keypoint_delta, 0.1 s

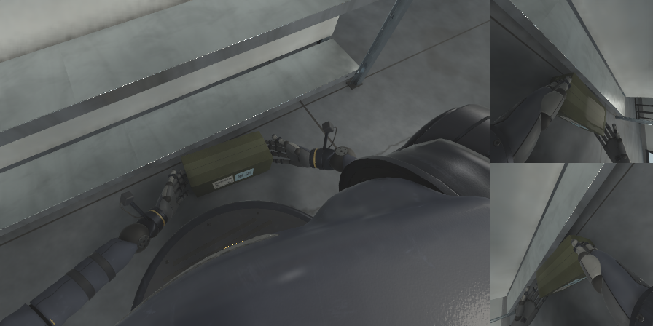R 72 699 328, -96 9 -26, -15 63 76, 30, tips 55 104 74, 27 143 97, 5 154 101, -17 145 98, -39 120 88. L -148 699 243, 88 9 47, 41 -64 -65, 30, tips 55 -104 74, 26 -144 97, 4 -154 102, -18 -145 97, -40 -121 88. Head -28 66. Camera 842, 0 91 41, 100 0 0

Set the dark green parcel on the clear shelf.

R498500499500503503500497496t500500500i500499501m499499502r500500500l499502497 L501500501502497495499503501t500500500i500500500m500500500r500500500l499498497
